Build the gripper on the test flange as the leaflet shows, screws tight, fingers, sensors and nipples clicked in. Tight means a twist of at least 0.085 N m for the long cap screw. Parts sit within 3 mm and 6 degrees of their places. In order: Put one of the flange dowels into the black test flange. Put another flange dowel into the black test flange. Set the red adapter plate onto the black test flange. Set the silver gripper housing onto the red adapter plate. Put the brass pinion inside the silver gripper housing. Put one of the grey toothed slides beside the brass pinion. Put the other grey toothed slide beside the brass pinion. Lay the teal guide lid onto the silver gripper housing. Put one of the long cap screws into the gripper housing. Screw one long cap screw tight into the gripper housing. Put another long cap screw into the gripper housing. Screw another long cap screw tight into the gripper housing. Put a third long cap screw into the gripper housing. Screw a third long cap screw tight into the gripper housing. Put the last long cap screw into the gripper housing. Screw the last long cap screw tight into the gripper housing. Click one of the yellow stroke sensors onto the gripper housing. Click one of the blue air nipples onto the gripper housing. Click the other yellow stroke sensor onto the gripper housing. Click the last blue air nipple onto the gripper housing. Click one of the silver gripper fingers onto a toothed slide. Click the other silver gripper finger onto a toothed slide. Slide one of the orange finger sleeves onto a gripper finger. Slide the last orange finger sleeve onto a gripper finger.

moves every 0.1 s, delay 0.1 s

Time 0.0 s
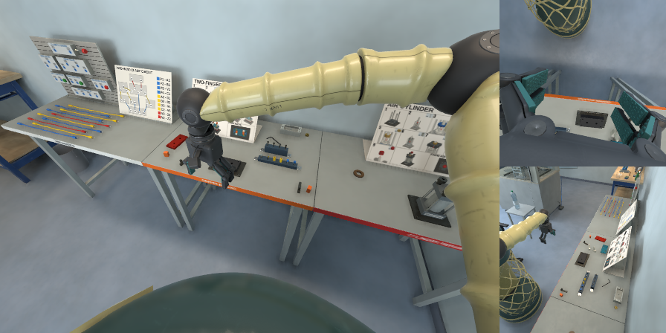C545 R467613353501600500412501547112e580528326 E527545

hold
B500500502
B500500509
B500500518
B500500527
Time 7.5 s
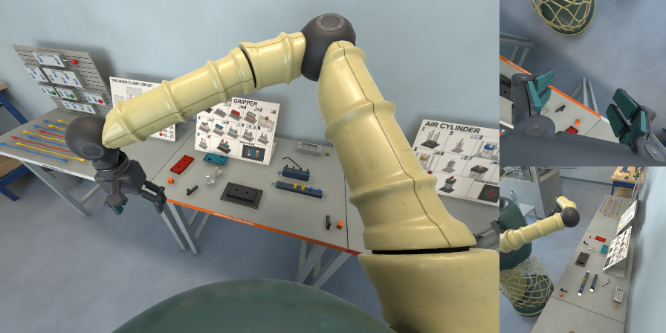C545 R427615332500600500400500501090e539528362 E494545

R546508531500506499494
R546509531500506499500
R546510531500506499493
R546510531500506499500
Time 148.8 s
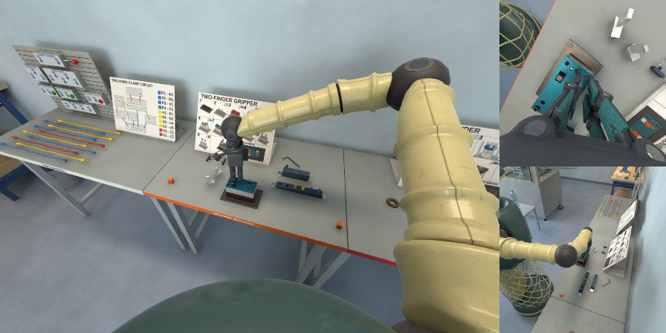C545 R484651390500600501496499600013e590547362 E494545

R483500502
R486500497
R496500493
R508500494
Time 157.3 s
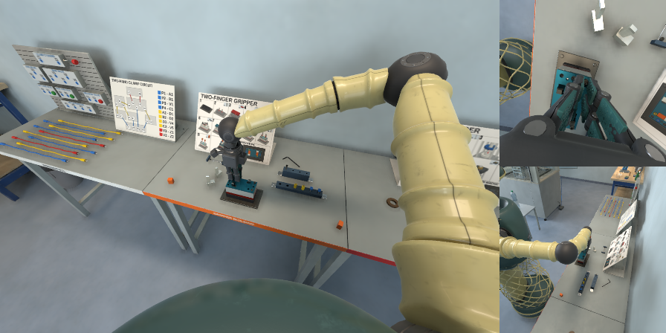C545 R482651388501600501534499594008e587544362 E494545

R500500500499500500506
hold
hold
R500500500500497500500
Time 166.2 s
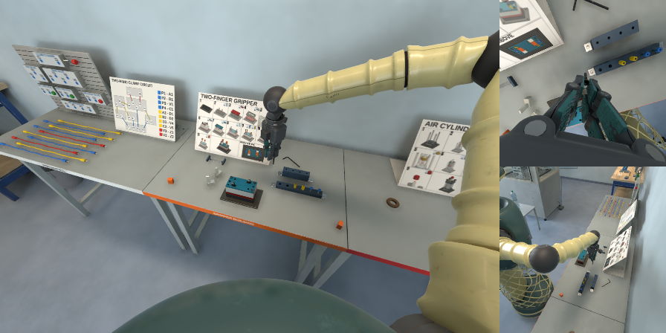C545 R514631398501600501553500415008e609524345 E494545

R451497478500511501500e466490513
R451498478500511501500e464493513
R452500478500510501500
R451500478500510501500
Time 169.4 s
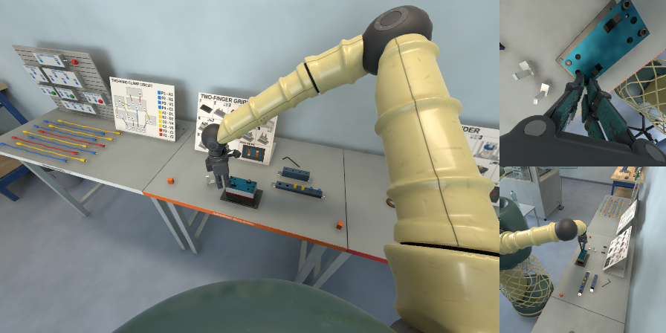C545 R471651379502600502522502402008e566525360 E494545

hold
hold
R499503500500506500500
R499503501500512500500
R499503501500514501500e488489496
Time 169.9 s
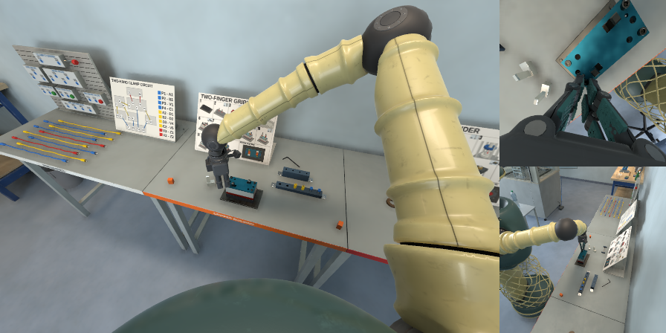C545 R470652379502600502515502401008e565524360 E494545

R498504500500514501500e466466486
R499504500500516500500e440446474
R499504501500520499500e425443466
R499503502500523499500e425454464
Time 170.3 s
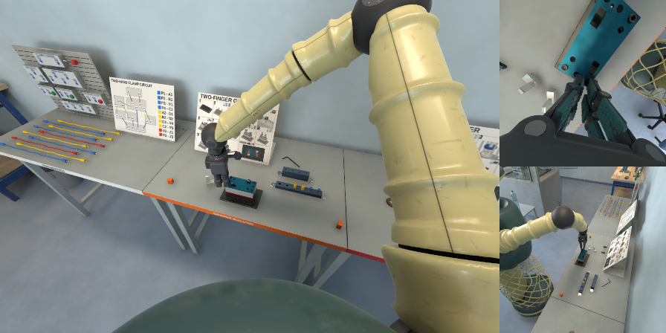C545 R470652381502600501492501400009e543505351 E494545

R500502502501520500514e442470471
R500502501501511500504
hold
hold
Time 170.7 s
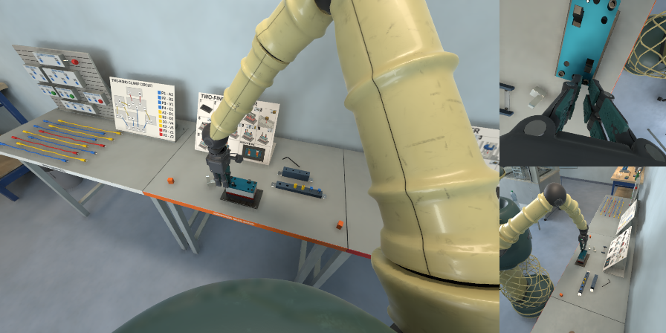C545 R471651381502600501470501405019e530497344 E494545

hold
hold
R499501500
R495500498500500502500
R496499497499500502500
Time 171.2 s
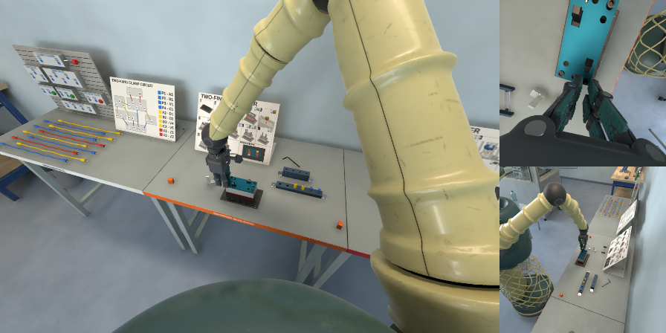C545 R471652381503600501469502405013e529497344 E494545

R504499495
R509499496
R509499501
R503500506
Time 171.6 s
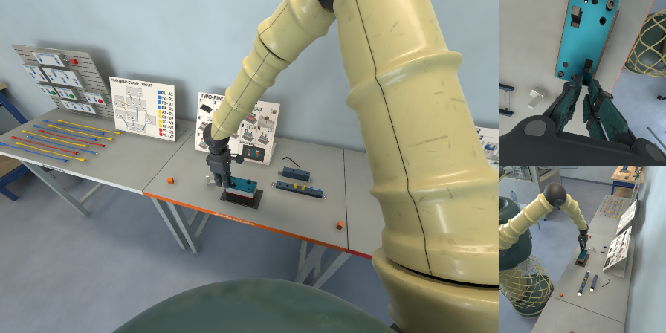C545 R472651381501600501470501405013e532497343 E494545

R493500508
R488500504
R491500498
R498500493
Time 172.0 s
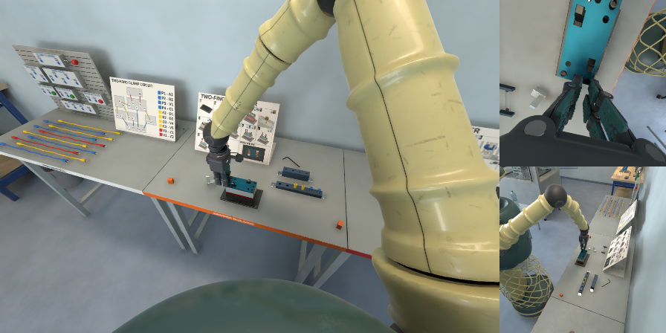C545 R470651382501600500469500405013e532498345 E494545

R507500492
R512500495
R510500501
R502499506
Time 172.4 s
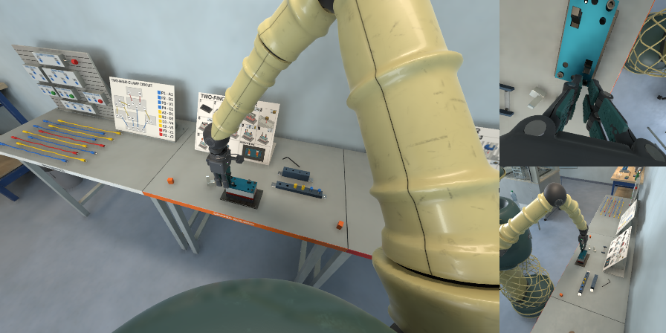C545 R472651381501600500470501405013e533497344 E494545

R492500508
R488500504
R491500498
R498500493
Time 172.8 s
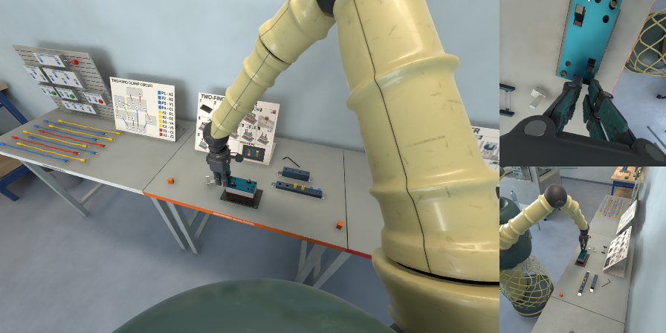C545 R470651382501600500469500405013e531498344 E494545

R507500492
R512500495
R509500501
R502499506
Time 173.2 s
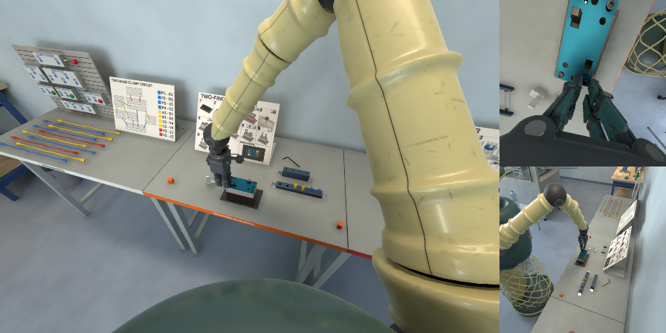C545 R472651381501600500470501405013e532497344 E494545

R492500508
R488500504
R491500498
R498500493
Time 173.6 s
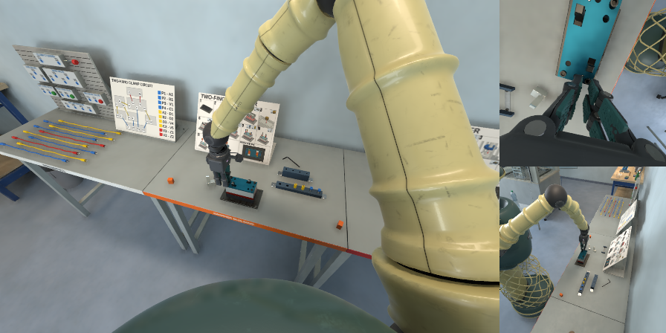C545 R470651382501600500469500405013e531498345 E494545

R507499492
R512499495
R510499501
R502499506
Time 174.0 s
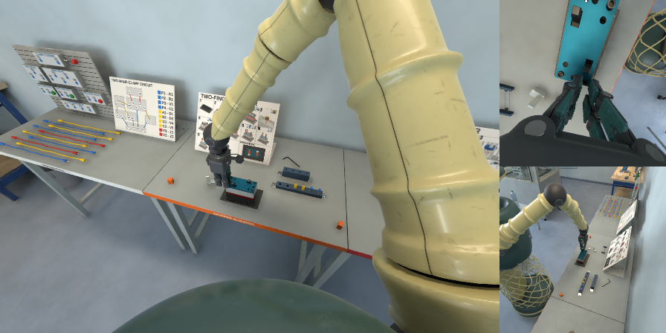C545 R472651381501600501470501405013e533497344 E494545

R492500508
R489500506500500500500
R492500502
R497501499
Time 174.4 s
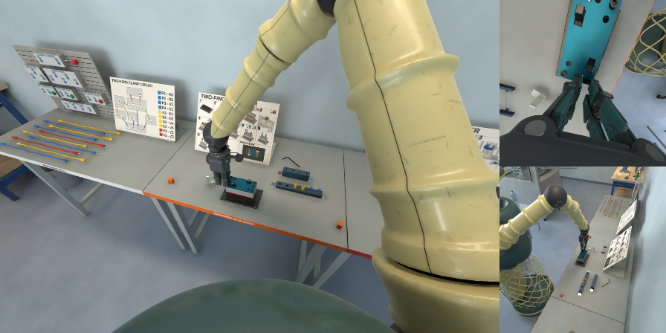C545 R470651383501600499469500405013e532499345 E494545

R499501498
R500501498
hold
R500501500
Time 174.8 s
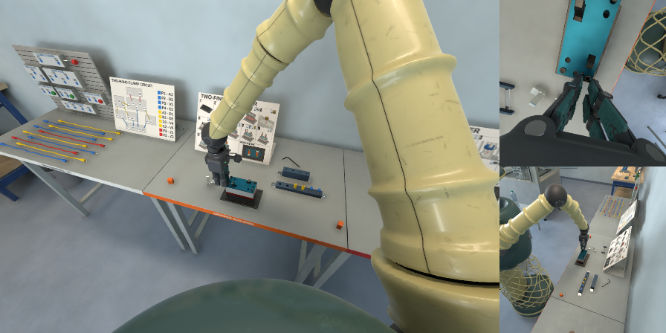C545 R469652382501600500469500405013e531498345 E494545

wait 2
R500500500
R499499499
R499499497
R500499495
R505500494
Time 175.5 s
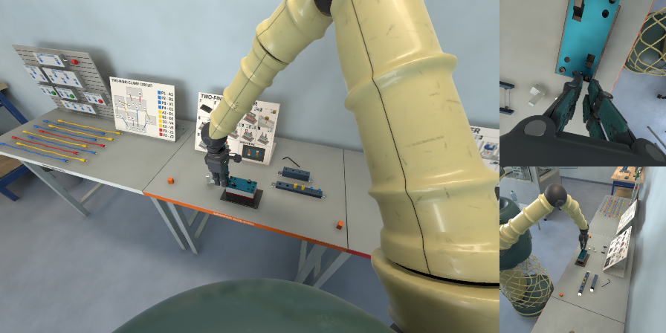C545 R469651381501600500469500405013e531498344 E494545

R511500494
R511499499
R506499505
R496500508
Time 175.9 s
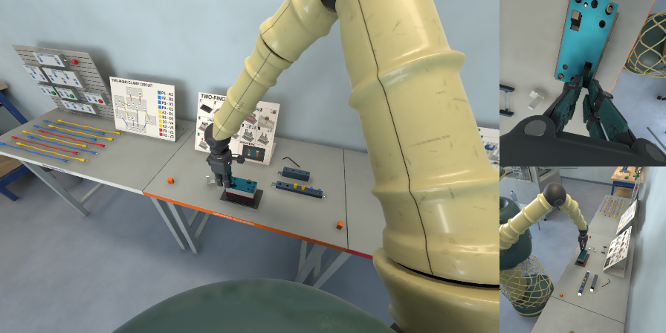C545 R473651381501600501470501405013e533497344 E494545

R488501506
R489500501
R495500494
R504500491
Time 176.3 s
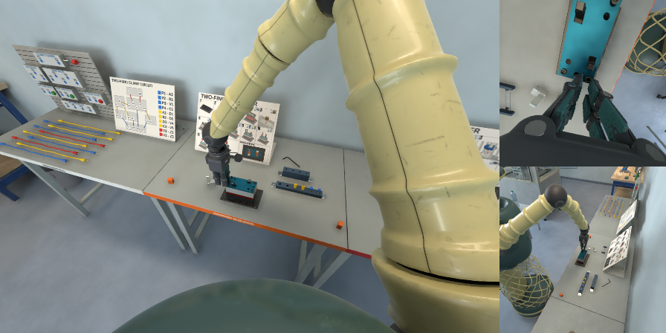C545 R470651382501600500469500405013e532498345 E494545

R511500494
R510500499
R506499505
R496499508
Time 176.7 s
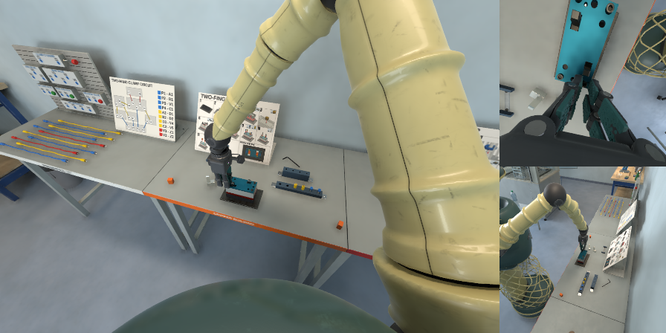C545 R472651381501600500470501405013e533497344 E494545

R489500506
R489500501
R494500495
R504500492
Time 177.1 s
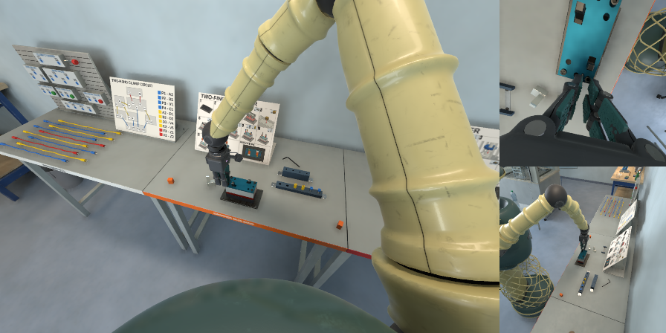C545 R469651382501600500469500405013e531498344 E494545

R511500493
R511500499
R505499505
R496499508
